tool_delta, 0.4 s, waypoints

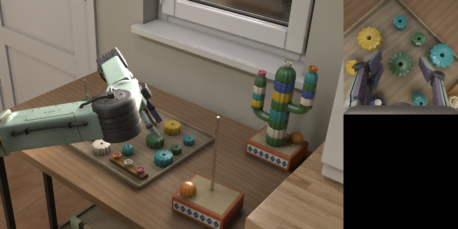R -32 785 1270, 50 87 3, 8 -1 -100, 69. Base. Camera 860, 1 50 86, 100 -3 0

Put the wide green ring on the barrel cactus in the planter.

R481500533500501500479
